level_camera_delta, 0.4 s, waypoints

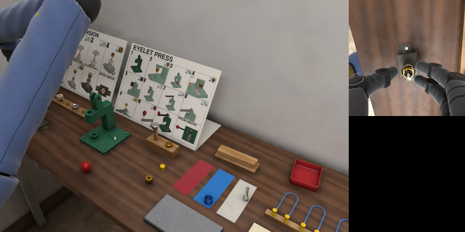R -554 696 998, 0 100 0, 73 0 68, 32, tips 0 -28 176, 15 26 178, -15 26 178. Base. Camera 763, 0 58 81, 100 0 0

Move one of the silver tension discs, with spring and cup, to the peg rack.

R500509500500500500501t500499500i500500500m500500500 B500500500
